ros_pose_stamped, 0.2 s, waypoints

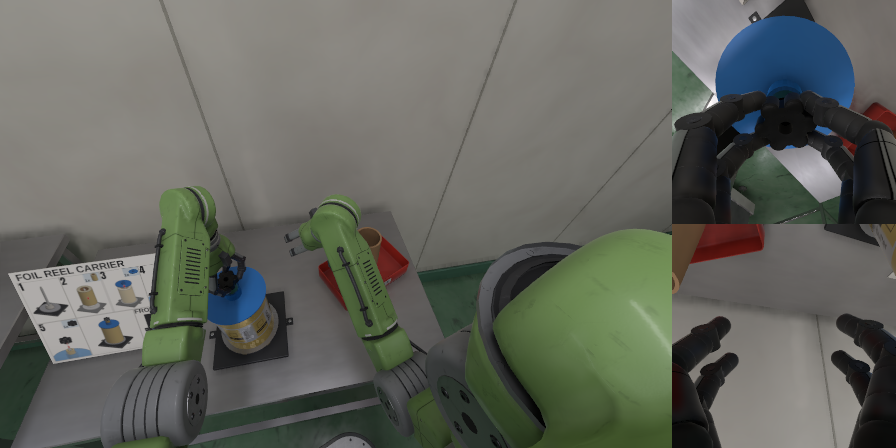R 558 -216 330, 57 -2 -82, 4 100 0, 89, tips 19 -53 147, 18 53 147, -18 53 147, -18 -52 147. L 565 18 295, 0 0 -100, 58 -82 0, 26, tips 20 19 146, 18 -22 146, -18 -17 145, -18 26 146. Base. Camera 106 -39 927, 58 -32 -75, -48 -88 0
right_pose: {position: {x: 0.5584, y: -0.2160, z: 0.3300}, orientation: {x: 0.020, y: 0.955, z: -0.004, w: 0.296}}
right_gripper: {position: 0.0892}
right_thumb: {thumb_x: 0.0187, thumb_y: -0.0527, thumb_z: 0.1468}
right_index: {index_x: 0.0184, index_y: 0.0525, index_z: 0.1469}
right_middle: {middle_x: -0.0184, middle_y: 0.0527, middle_z: 0.1469}
right_ring: {ring_x: -0.0184, ring_y: -0.0523, ring_z: 0.1470}
left_pose: {position: {x: 0.5645, y: 0.0176, z: 0.2950}, orientation: {x: -0.953, y: -0.304, z: 0.000, w: 0.002}}
left_gripper: {position: 0.0257}
left_thumb: {thumb_x: 0.0200, thumb_y: 0.0194, thumb_z: 0.1455}
left_index: {index_x: 0.0184, index_y: -0.0223, index_z: 0.1461}
left_middle: {middle_x: -0.0184, middle_y: -0.0171, middle_z: 0.1452}
left_ring: {ring_x: -0.0184, ring_y: 0.0260, ring_z: 0.1462}
base: {forward: 0.0000, left: 0.0000, turn_left: 0.000}

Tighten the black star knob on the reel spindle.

right_pose: {position: {x: 0.5577, y: -0.2160, z: 0.3304}, orientation: {x: 0.020, y: 0.955, z: -0.004, w: 0.297}}
right_gripper: {position: 0.0895}
right_thumb: {thumb_x: 0.0187, thumb_y: -0.0535, thumb_z: 0.1467}
right_index: {index_x: 0.0184, index_y: 0.0526, index_z: 0.1468}
right_middle: {middle_x: -0.0184, middle_y: 0.0531, middle_z: 0.1469}
right_ring: {ring_x: -0.0184, ring_y: -0.0526, ring_z: 0.1470}
left_pose: {position: {x: 0.5631, y: 0.0161, z: 0.2963}, orientation: {x: -0.968, y: -0.249, z: 0.000, w: 0.002}}
left_gripper: {position: 0.0109}
left_thumb: {thumb_x: 0.0184, thumb_y: -0.0083, thumb_z: 0.1310}
left_index: {index_x: 0.0184, index_y: 0.0210, index_z: 0.1211}
left_middle: {middle_x: -0.0184, middle_y: 0.0188, middle_z: 0.1243}
left_ring: {ring_x: -0.0184, ring_y: -0.0199, ring_z: 0.1222}
base: {forward: -0.0001, left: 0.0000, turn_left: 0.000}
